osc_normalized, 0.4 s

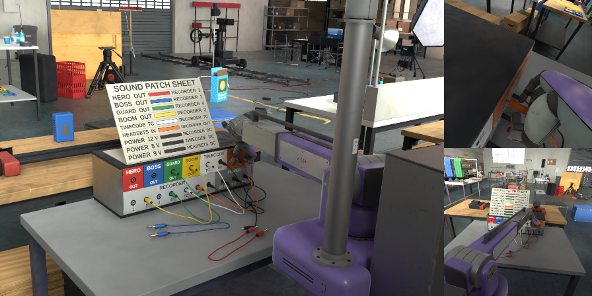R 865 -179 124, 34 19 -92, 17 -98 -14, 5, tips 17 31 104, 18 65 105, 6 35 85, -8 32 77, -18 31 69. Base. Camera -733 906 751, 81 -51 -28, -52 -85 4

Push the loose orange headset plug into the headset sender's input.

[-0.008, -0.006, 0.009, 0.000, 0.000, 0.000, 0.88, 0.003, 0.010, -0.002, 0.000, 0.000, 0.000, -0.002, 0.012, 0.015, 0.000, 0.000, 0.000, 0.000, 0.000, 0.000, 0.000, 0.000, 0.000]
